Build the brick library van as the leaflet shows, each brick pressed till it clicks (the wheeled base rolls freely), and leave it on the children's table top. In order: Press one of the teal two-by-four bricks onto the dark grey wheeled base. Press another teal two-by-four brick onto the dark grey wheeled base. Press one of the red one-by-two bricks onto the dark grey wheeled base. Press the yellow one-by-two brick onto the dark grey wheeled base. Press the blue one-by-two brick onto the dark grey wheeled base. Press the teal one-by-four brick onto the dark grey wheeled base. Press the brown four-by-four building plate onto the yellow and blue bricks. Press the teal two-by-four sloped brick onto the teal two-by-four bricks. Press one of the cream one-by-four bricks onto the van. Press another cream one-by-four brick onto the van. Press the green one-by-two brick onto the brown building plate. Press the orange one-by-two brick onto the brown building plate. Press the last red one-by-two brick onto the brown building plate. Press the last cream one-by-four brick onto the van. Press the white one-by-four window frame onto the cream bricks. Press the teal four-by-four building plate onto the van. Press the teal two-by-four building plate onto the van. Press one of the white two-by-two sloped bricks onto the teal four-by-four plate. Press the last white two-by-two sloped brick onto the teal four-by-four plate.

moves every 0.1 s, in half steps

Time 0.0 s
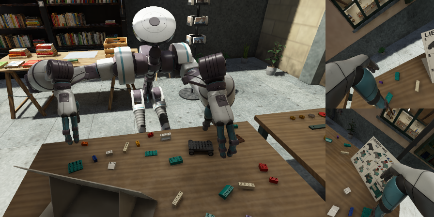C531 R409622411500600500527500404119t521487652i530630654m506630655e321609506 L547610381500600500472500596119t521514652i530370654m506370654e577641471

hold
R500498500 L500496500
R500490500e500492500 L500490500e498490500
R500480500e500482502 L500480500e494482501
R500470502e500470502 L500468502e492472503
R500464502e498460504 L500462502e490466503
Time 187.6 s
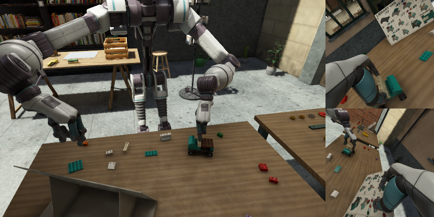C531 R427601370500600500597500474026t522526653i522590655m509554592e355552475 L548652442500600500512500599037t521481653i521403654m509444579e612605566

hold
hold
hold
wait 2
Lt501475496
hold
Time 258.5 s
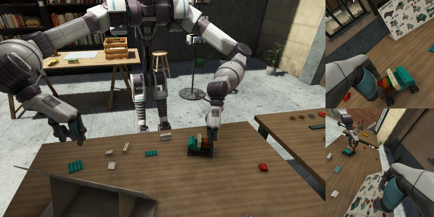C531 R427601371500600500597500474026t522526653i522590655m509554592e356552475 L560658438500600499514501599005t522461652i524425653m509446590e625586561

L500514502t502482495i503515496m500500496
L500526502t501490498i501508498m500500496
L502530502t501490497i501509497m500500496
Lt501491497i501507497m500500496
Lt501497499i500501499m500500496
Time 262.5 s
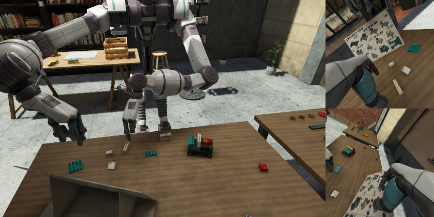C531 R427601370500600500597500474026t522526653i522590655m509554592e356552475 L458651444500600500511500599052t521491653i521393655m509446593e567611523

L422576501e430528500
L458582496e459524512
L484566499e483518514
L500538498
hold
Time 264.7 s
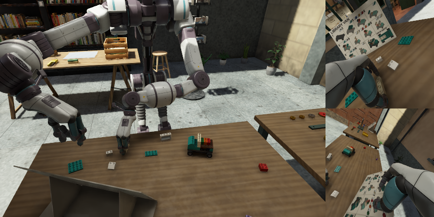C531 R427601370500600500597500474026t522526653i522590655m509554592e355552475 L451675444500600500511500599046t521488653i521397655m509446593e555619527

Lt500489500i500510500
Lt500498500i500503500
Lt501487499i502513499m500500497
Lt502475496i503525496m500501496
Lt502466493i504533493
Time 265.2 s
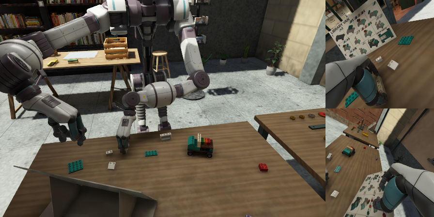C531 R427601370500600500597500474026t522526653i522590655m509554592e355552475 L451675444500600500511500599036t522481653i522403655m509446590e555619527

Lm500500496
Lt502465492i505535492m500500496
Lt502466492i505534492m500500496
Lt503468493i505532493m500500496
Lt502471494i504530494m500500496
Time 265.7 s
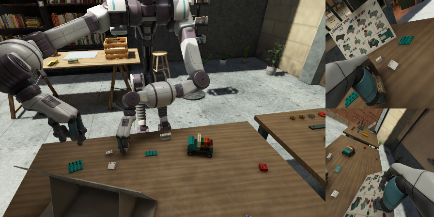C531 R427601370500600500597500474026t522526653i522590655m509554592e356552475 L451675444500600500511500599035t521480653i521403655m509446584e555619527

Lt502473495i504528495m500500496
L500492500t502476496i504525496
L500476500t502477496i504524496m500499498e505490490
L502450500t502478496i503523496m500499498e511484485
L508426501m500498498e518480482
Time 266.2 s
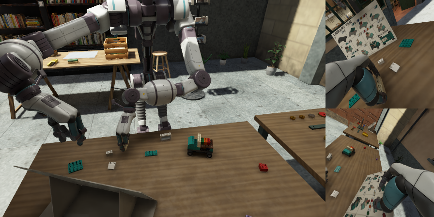C531 R427601370500600500597500474026t522526653i522590655m509554592e356552475 L451670444500600500511500599036t521481653i522403655m509445580e556617525

L522418500t502477496i503525495e528478484
L540420498t502475496i503527495e539476488
L567430496502500500500e561474496
L595440495t502474495i503527495e582470508
L621460491e600470523
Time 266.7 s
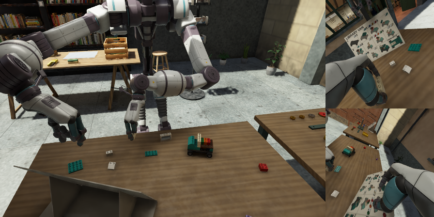C531 R426602370500600500597500474026t522526653i522590655m509554592e355552475 L466651443500600500511500599037t522481653i521404655m509444578e569611524

L634476488500502500500e605468536
L637494491e606470544
L637498493e604468550
L637498493e600464551
L635500492i504525495
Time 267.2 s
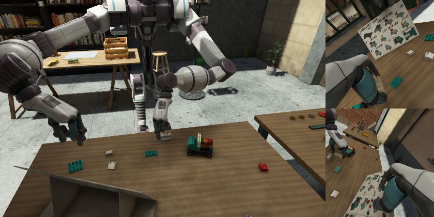C531 R427601370500600500597500474026t522526653i522590655m509554592e355552475 L500649441500600500512500599037t522481653i521404654m509444578e595603535

L633502492502502500500
L633498496t501475496
L635494498t501474495i503527495e581450558
L632492502t501473495
L631494498500502500500t502473495
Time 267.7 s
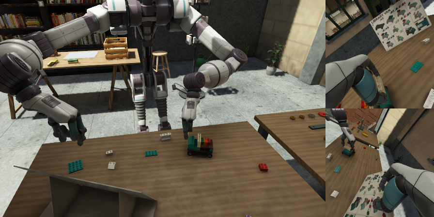C531 R427601370500600500597500474026t522526653i522590655m509554592e355552475 L534648440500600500513500599037t521481653i521404654m509444578e615592549

L629500496
L623502491e550456547
L613502490e543458538
L589506492t502474495i504526495e529468529
L558518497
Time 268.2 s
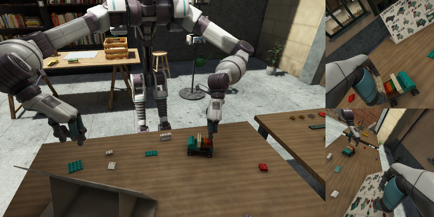C531 R427601371500600500597500474026t522526653i522590655m509554592e356552475 L561649439500600500514500599037t521481653i521404654m509444578e627582560

L526524498
L510528497
L502522498
L500510498
hold
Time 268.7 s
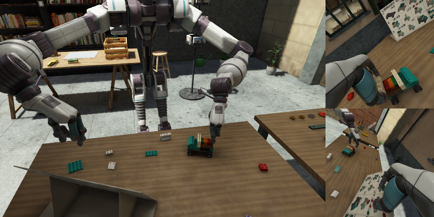C531 R427601370500600500597500474026t522526653i522590655m509554592e356552475 L563653438500600500514500599037t521481653i522404655m509444578e627583562

hold
hold
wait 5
L500508498498502500500
L502516498498504500500
L502522500
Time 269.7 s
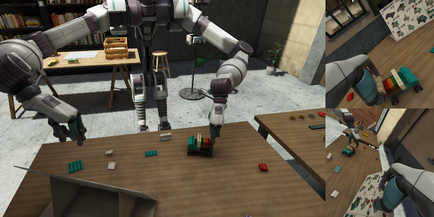C531 R427601371500600500597500474026t522526653i522590655m509554592e356552475 L563655438500600500515500599037t521481653i522404655m509444578e627584562

L500520500
L498518500
L498516500
L498512500
L498508500
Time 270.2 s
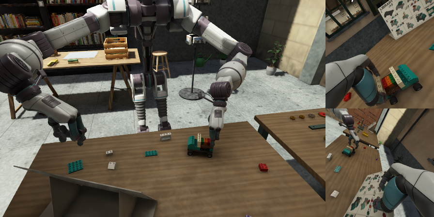C531 R427601370500600500597500474026t522526653i522590655m509554592e356552475 L563659438500600500516501599037t521481653i522404655m509444578e626585562

L498504500
hold
hold
L500500502
L500502502
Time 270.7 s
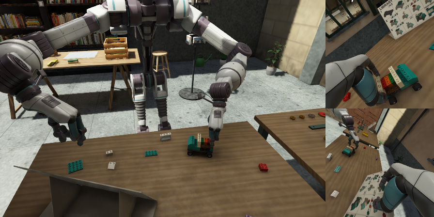C531 R427601370500600500597500474026t522526653i522590655m509554592e356552475 L563660438500600499516501599037t521481653i522404655m509444578e625586562

L500504504
L500504504
L499504506
L501504506t503473495i503528495
hold
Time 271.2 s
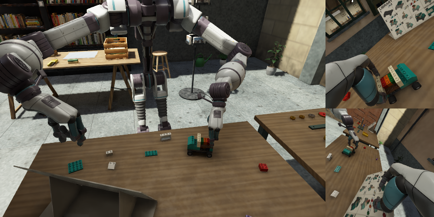C531 R427601370500600500597500474026t522526653i522590655m509554592e356552475 L563660439500600499515501599037t522481653i521403655m509444578e626586563

L502504500
L500504496500500500500
L498504498
L498504500t502474495i504526495
L500506502
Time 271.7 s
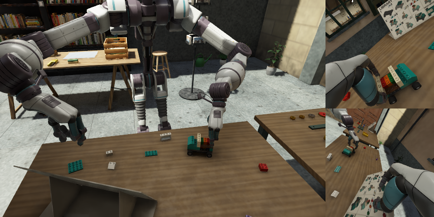C531 R427601371500600500597500474026t522526653i522590655m509554592e356552475 L563660439500600499515501599037t522481653i521404655m509444578e625586562

Lt501475496
hold
hold
L500508500
L500510500
L500512500t501474495
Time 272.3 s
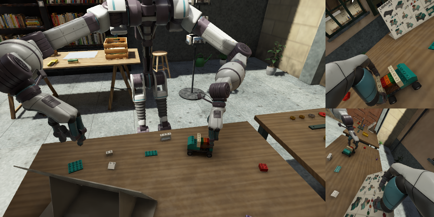C531 R427601371500600500597500474026t522526653i522590655m509554592e356552475 L563660439500600499515501599037t522481653i521404655m509444578e625586563

L502514500
hold
L500512498
Lt502473495i504527495
L500510500
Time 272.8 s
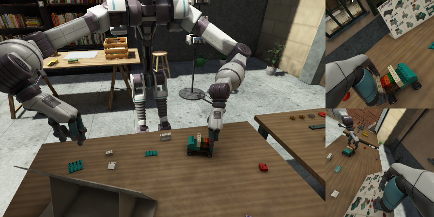C531 R427601371500600500597500474026t522526653i522590655m509554592e356552475 L563661439500600499515501599037t522482653i522404654m509444578e625587562

Lt502471495
hold
hold
L502506500t500485498i501514498
L500504500t500501500i500501500
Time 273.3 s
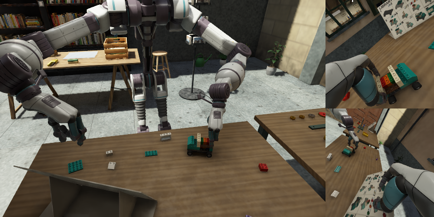C531 R427601371500600500597500474026t522526653i522590655m509554592e356552475 L563661439500600499515501599037t522482653i522404655m509444578e625587562

L500502500i500499500
hold
L502500500t501500500
L502496500i501500500
L502482500t500504500i500496500
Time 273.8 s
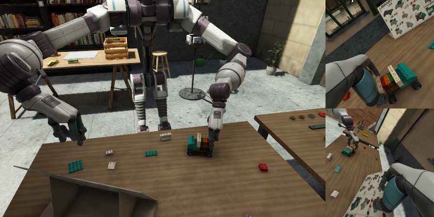C531 R427601370500600500597500474026t522526653i522590655m509554592e356552475 L563661439500600499515501599041t522484653i522402655m509444578e625586563

L496462500500502500500t499508500i500491500m500501506
L479436508500512500500t499508500i499490500m500502509e517468494
L456426518500526500500i500495500m500501510e519460490
L424448535500544500500t500501500i500499500m500500507e513468487
L397482549502558500500m500500505
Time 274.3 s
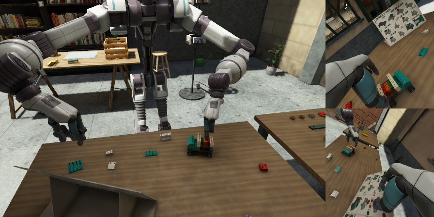C531 R427601370500600500597500474026t522526653i522590655m509554592e356552475 L555647442500600498531502595052t521492653i522392655m509446589e629580561

L380502555502568500500m500500503
L381500553502570500500m500500502
L381498551502570502500
L379500553504568502500
L377506553504568502500
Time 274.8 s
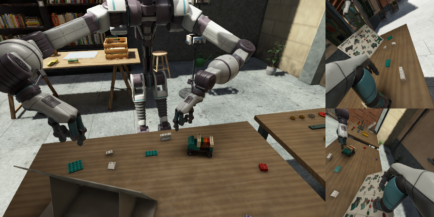C531 R427601370500600500597500474026t522526653i522590655m509554592e356552475 L525647456500600499579500562052t521491653i522393655m509446592e625579552

L379518551502566500500
L406552538502552500500e453526445
L436582522502534500500e457534464
L471578509502516502500
L487554505
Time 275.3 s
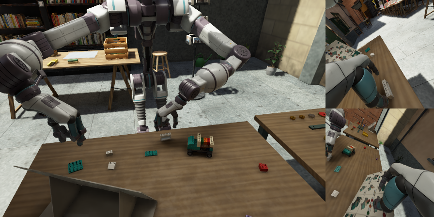C531 R426601370500600500597500474026t522526653i522590655m509554592e355552475 L505658463501600500596500528052t522491653i522393655m509446592e615586540

L500524500
hold
hold
hold
hold
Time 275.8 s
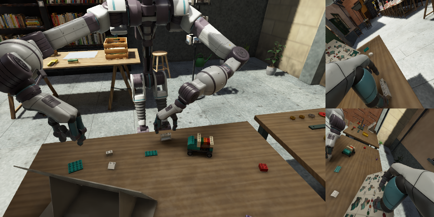C531 R427601371500600500597500474026t522526653i522590655m509554592e356552475 L505663464500600500596500527052t522491653i522393655m509446592e614587541

hold
hold
L502516500
L502534500
L500544502
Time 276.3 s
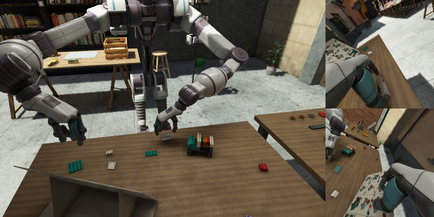C531 R427601371500600500597500474026t522526653i522590655m509554592e356552475 L505667464500600500596500527052t522491653i522393655m509446592e613589541

L498538500
L498524500
hold
hold
Lt500498500i500502500
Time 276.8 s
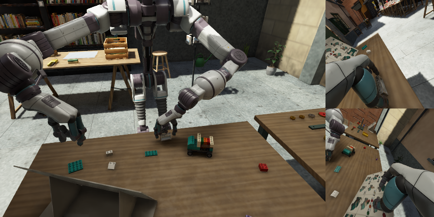C531 R427601370500600500597500474026t522526653i522590655m509554592e355552475 L505671464500600500596500527052t522491653i522393655m509446592e612591542

Lt500494500i500505500
Lt500491500i500508500
L500500498t500489500i500510500
Lt500498500i500503500
Lt500488499i501512499m500500498
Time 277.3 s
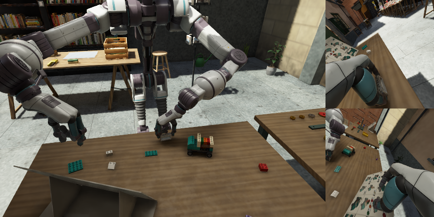C531 R427601370500600500597500474026t522526653i522590655m509554592e356552475 L505671464500600500596500527039t522483653i522401655m509446592e612591542

Lt501476496i503524496m500501496
Lt502466493i504533493
Lt503468493m500500496
Lt503465492i505535492m500500496
Lt503466492i505534492m500500496
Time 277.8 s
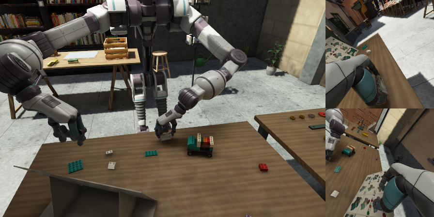C531 R427601370500600500597500474026t522526653i522590655m509554592e356552475 L505671464500600500596500527035t521480653i521403654m509446586e612591542

Lt503467493i505533493m500500496
Lt503469494i504531494m500500496
Lt502471494i504529494m500500496
L502492500500498498500t502474495i503526495m500499497
L502476500t502476496i503525496m500499498
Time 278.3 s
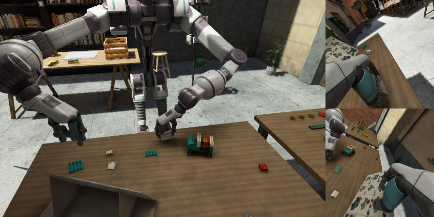C531 R427601370500600500597500474026t522526653i522590655m509554592e356552475 L505670464500600500596500528036t521480653i521403654m509446580e612591542

L515458489500488500500i503524496m500498498
L539450473500468500500t501477496
L562448460500448500500i503523496
L576450457500436500500
L580448455500432500500t502476496i504524496
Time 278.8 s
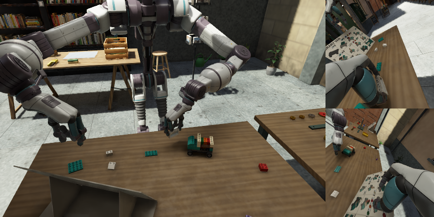C531 R427601370500600500597500474026t522526653i522590655m509554592e356552475 L518658456500600500579500561037t521480653i521403654m509444579e618587547

L582446457500430500500
L580444455498430500500t502475496i504525496e521494534
L581446453498430500500t502474495i503526495e514496525
L576450455498434498500t502473495i503527495e507500515
L568454462498440498500i503528495e501502508
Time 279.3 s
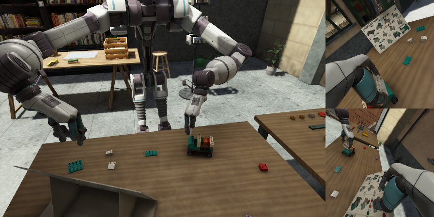C531 R427601370500600500597500474026t522526653i522590655m509554592e355552475 L537644445499600500532500595036t521480653i522403655m509444579e623585555

L551472475498454498500
L530492485500472498500
L513514493500486498500i503527495
L502524496
L500522498
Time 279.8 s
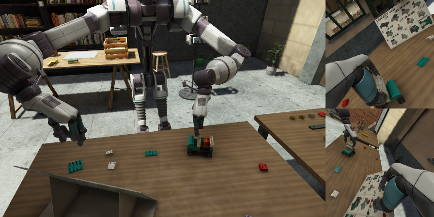C531 R427601370500600500597500474026t522526653i522590655m509554592e356552475 L543645442500600500514500599037t521480653i521403655m509444579e622587556

hold
L502502500t502474495i503526495
hold
hold
Lt502475496i504525496
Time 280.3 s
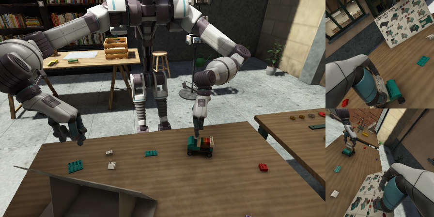C531 R427601371500600500597500474026t522526653i522590655m509554592e356552475 L543646442500600500514500599037t521481653i521403654m509444579e622588556

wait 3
Lt502474495i503526495
hold
hold
L498510502
L498520502
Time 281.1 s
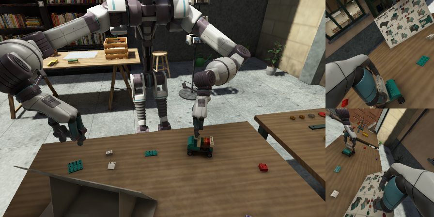C531 R427601370500600500597500474026t522526653i522590655m509554592e356552475 L543647442500600500514500599037t521481653i522403655m509444579e622588556

L498524504
L500520500
L502516500
L502514500
L502512498
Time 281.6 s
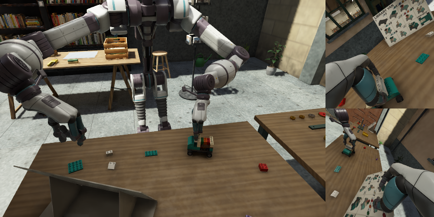C531 R427601370500600500597500474026t522526653i522590655m509554592e356552475 L543651442500600500514500599037t521481653i522403655m509444579e621590557

L500510496
L500510496
L500508500
L502508502
L502506502
